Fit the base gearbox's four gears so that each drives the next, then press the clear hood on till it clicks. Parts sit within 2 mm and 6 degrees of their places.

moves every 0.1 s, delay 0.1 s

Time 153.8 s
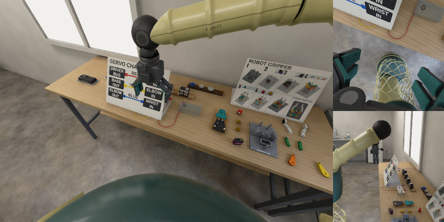C548 R485589352500600499595500469112e598504320 E519548

hold
B500500502
B500500508
B500500516
B500500524
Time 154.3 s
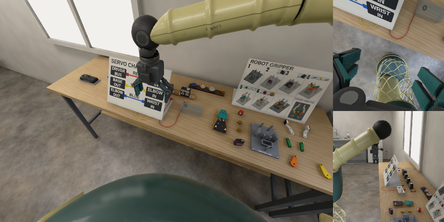C548 R485589352500600499595500469112e598504320 E519548

R498500500 B500500531
B500500539
B500500547
B500500553
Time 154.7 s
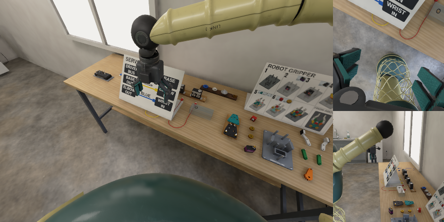C548 R485589352500600499595500469112e598504320 E519548

B500500558
R499500500 B500500563
B500500570
B500500574
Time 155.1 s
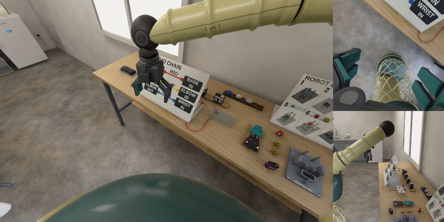C548 R485589352500600499595500469112e598504320 E519548

B500500577
B500500579
B500500581
B500500583
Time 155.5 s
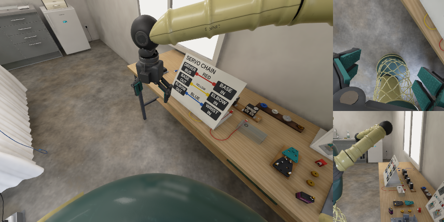C548 R485589352500600499595500469112e598504320 E519548

R499500500 B500500583
B500500583
B500500581
B500500579
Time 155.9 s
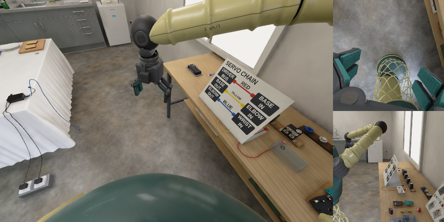C548 R485589352500600499595500469112e598504320 E519548

B500500577
B500500573
B500500569
B500500564
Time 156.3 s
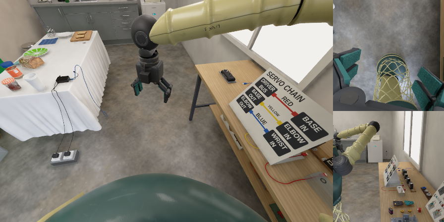C548 R485589352500600499595499469112e598504320 E519548

B500500560
B500500553
B500500547
B500500540
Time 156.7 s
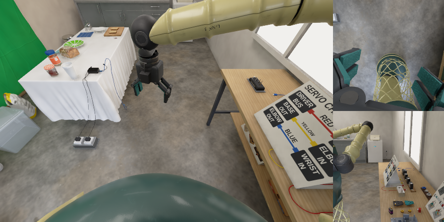C548 R485589352500600499595499469112e598504320 E519548

R501500499 B500500533
B500500525
R501500500 B500500517
R502499500 B500500509
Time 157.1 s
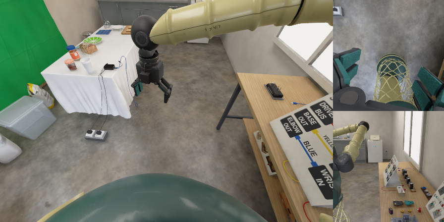C548 R485590352500600499595499469112e598504320 E519548

R501499500 B502500503
B506500500
B512500499
B519500499
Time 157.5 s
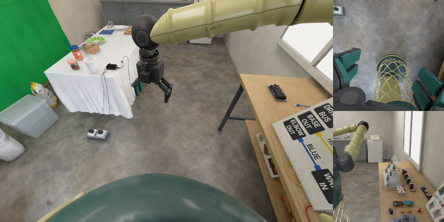C548 R485589353500600499595500469112e598504320 E519548

B526500499
B532500500
B538500500
B544500500
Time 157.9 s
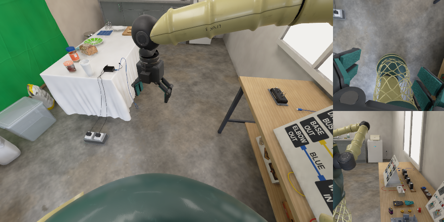C548 R485589353500600499595500469112e598504320 E519548

B549500500
B553500500
B558500500
B562500500
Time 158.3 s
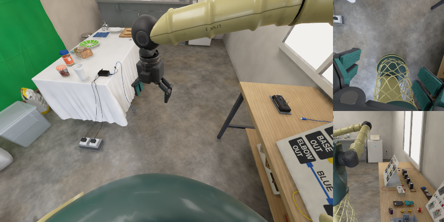C548 R485589353500600499595500469112e598504320 E519548

B564500500
B567500500
B568500500
R500500500 B570500501
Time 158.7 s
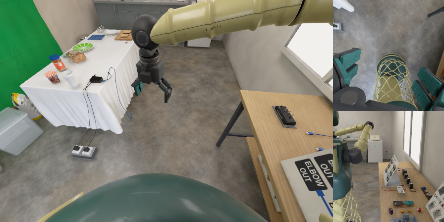C548 R485589352500600499595500469112e598504320 E519548

B570500501
B570500500
B569500500
B568500500
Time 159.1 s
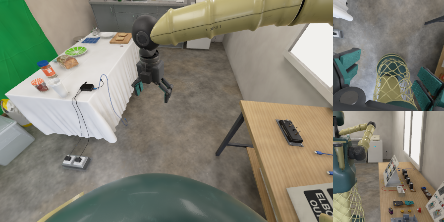C548 R485589352500600499595500469112e598504320 E519548

B565500500
B563500500
B560500500
B555500500
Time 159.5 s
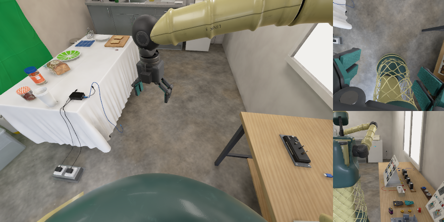C548 R485589352500600499595500469112e598504319 E519548

B550500500
B545500500
B540500500
B534500501
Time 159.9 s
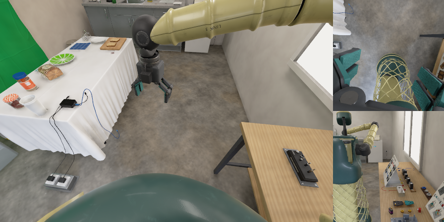C548 R485590352500600499595500469112e598504319 E519548

B529500501
B522500500
B515500500
B508500500
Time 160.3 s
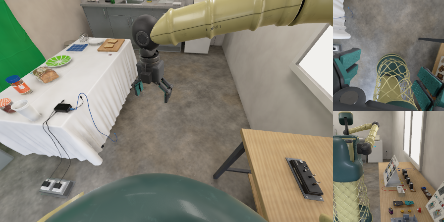C548 R485590352500600499595500469112e598504319 E519548

B503500498
B500500493
B499500486
B500500478
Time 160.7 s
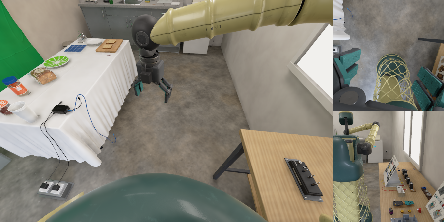C548 R485589352500600499595500469112e598504320 E519548

B500500470
R501500500 B499500463
B499500456
B500500448
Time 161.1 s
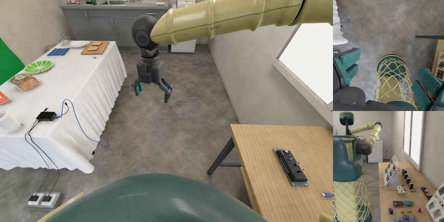C548 R486589352500600499595500469112e599504320 E519548

B500500442
R501500501 B500500437
B500500433
B500500427
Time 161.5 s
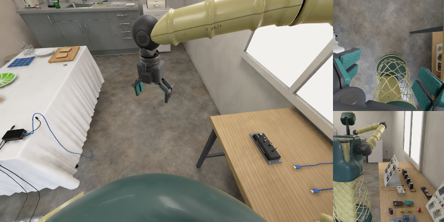C548 R486589353500600499595500469112e599504320 E519548

B500500424
B500500421
R500500499 B500500419
B500500417
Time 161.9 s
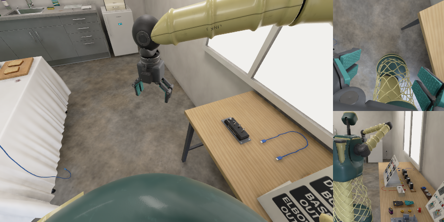C548 R486590352500600499595500469112e599504320 E519548

B500500416
B500500417
B500500418
B500500419
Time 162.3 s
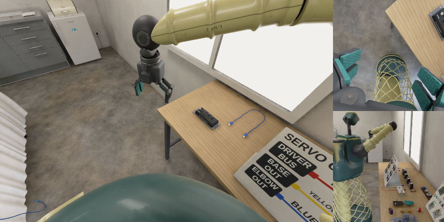C548 R486590352500600499595500469112e599504320 E519548

B500500422
B500500425
B500500429
B500500433
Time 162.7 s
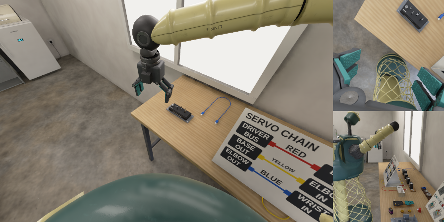C548 R486590352500600499595500469112e599504320 E519548

B500500438
B500500444
B500500450
B500500457
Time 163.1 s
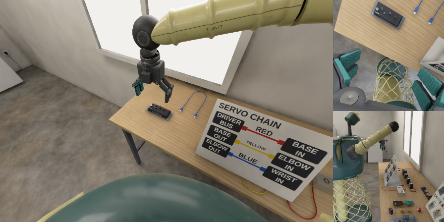C548 R486590352500600499595500469112e599504320 E519548

R499500500 B500500464
B500500471
B500500479
R498500500 B500500487
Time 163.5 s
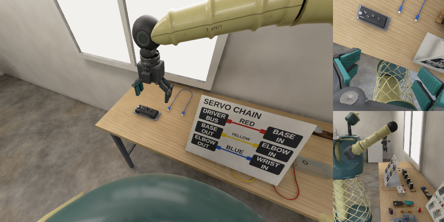C548 R486590352500600499595500469112e599504320 E519548

hold
hold
hold
hold
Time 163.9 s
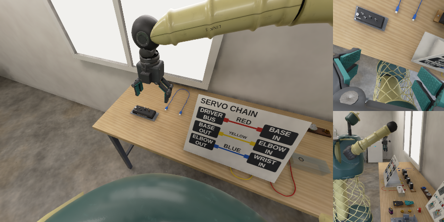C548 R485590352500600499595500469112e598504320 E519548

hold
E491496
E468485
E438472
E415462
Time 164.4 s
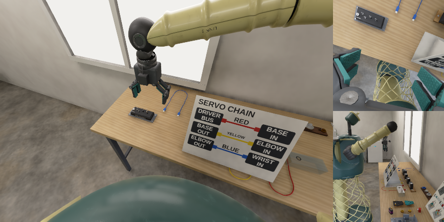C546 R477590351500600499597500475112e592505326 E515546

E413461
E434470
hold
hold
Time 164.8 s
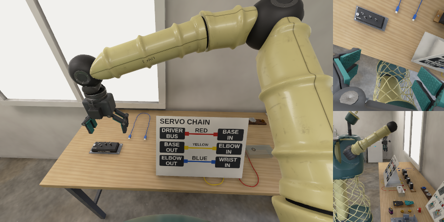C537 R438593334500600499600500509112e555508349 E496538

hold
hold
hold
hold
R502499501
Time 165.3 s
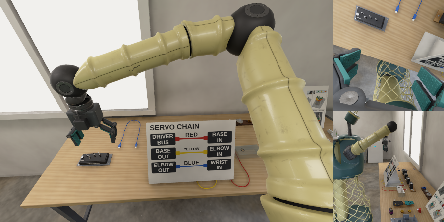C537 R435594332500600499599500512112e551508350 E494537

R508497506
R516494513
R526490521
R534488527500501500496
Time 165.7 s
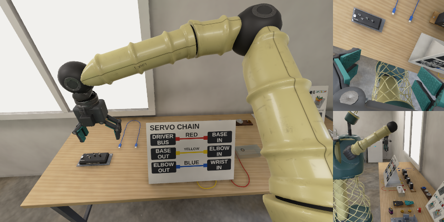C537 R442591338500600499599500512112e560509351 E494537

R540488531501501500500
R542489532502501500492
R543490532502501500500
R544492532502502500495
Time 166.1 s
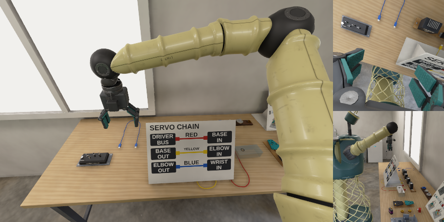C537 R460586352499600501599500510103e579510349 E494537

R545495532502502499500
R545497531502502499494
R545499531502502500500
R546502530502502500495
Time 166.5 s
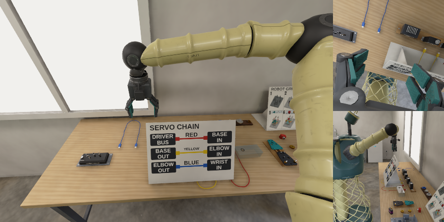C537 R479585366499600504600500507091e599514345 E494537

R547506529502502499500
R546509528503502499495
R545513526503502500500
R545516525502502500495
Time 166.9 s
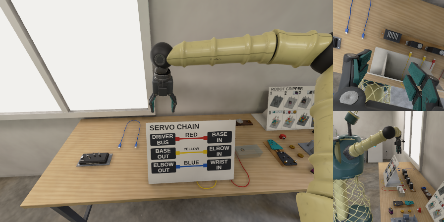C537 R500589378499600507600500504081e616520340 E494537

R545519524502502499500
R545521523503502499495
R544521522
R545521522502501500495
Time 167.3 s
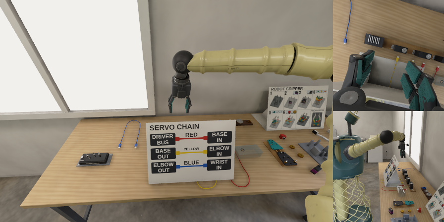C537 R520598389500600510600500502070e630528334 E494537

R545521522503502500500
R545521522503502500494
R545519523503502499500
R546519523502502499495e523520486
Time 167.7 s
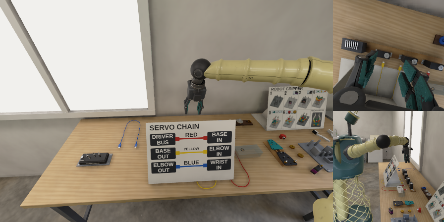C537 R539608399500599513600500499058e641536328 E494537

R545519523502502500500
R545519523503502500495
R545518523503502499500
R545518523503502499495
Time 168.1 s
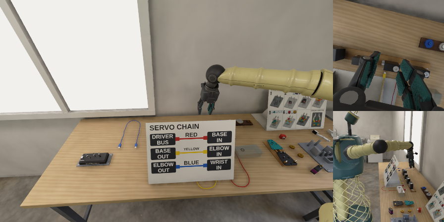C537 R559616409500599516600500497047e650544322 E494537

R545517524503502500500
R546517524502502500495
R546517524502502499500
R545517524503502499496e510515492
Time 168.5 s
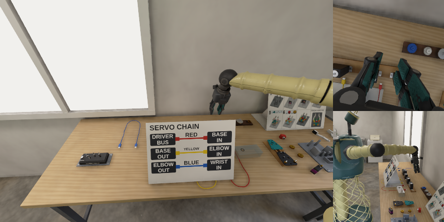C537 R579624420501598518600500494037e655550317 E494537

R546517524503502499500
R546517524503502500500
R545516524
R545517524502501499500
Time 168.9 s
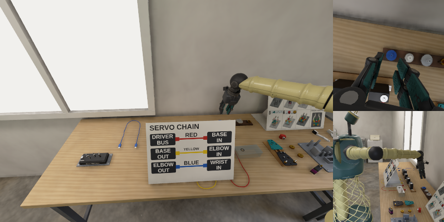C537 R600632430501598521600501491033e659555315 E494537

R542519523
R535522519501501499503
R523521513501501500503
R510518507501500500496
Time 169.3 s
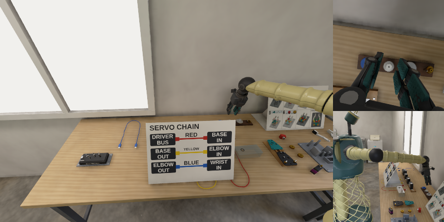C537 R615642438502598521600501490036e658559316 E494537

R502510502
R498503500501500499500
hold
R498499500
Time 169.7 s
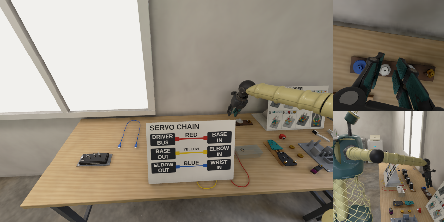C537 R616645439502597522600500491031e658560317 E494537

hold
hold
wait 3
R499498499
hold
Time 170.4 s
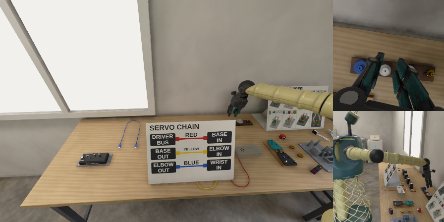C537 R616645439502597522600500491030e658560317 E494537

hold
hold
R500508497
R500516494
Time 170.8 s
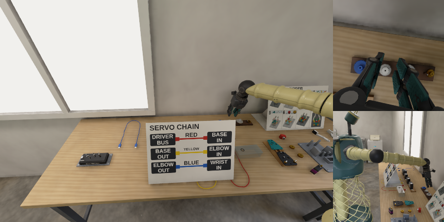C537 R616646439502597522600500491030e658560316 E494537

R500521494
R499520497e501509500
R499515499e500510502
R499510499e500506501
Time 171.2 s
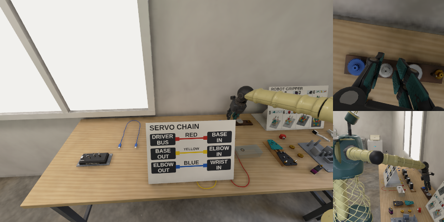C537 R616654437502597522600500491030e659564316 E494537

R499504499e500500500
hold
R499499500
R500499500500500500483
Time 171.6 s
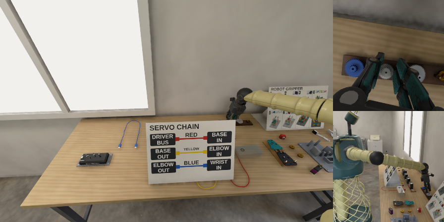C537 R616655437502597523600500491030e659564317 E494537

hold
hold
hold
R499499500
R499494500500500500494
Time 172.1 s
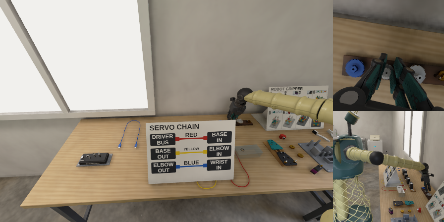C537 R616655437502597523600500491018e659564317 E494537

R499488499
R499483499
R499483500
R498490500
